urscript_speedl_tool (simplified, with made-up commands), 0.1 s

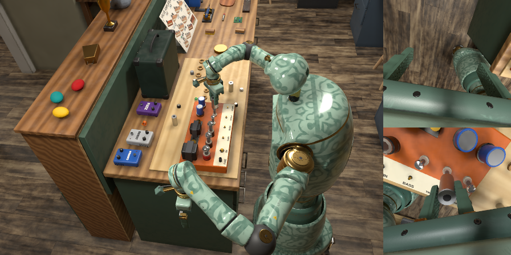R 20 1106 1205, 0 100 0, -48 0 88, 26. L -95 1036 576, 0 100 0, 18 0 98, 110. Base. Camera 2079, -6 73 68, 100 8 0

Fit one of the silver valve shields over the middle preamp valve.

right: speedl(in_tool([-0.001, 0.004, 0.047, 0.00, 0.00, 0.00]), a=5)
right: rq_move(221)
left: speedl(in_tool([0.000, 0.000, 0.000, 0.00, 0.00, 0.00]), a=5)
left: rq_move(0)
set_base([0.000, 0.000, 0.00])
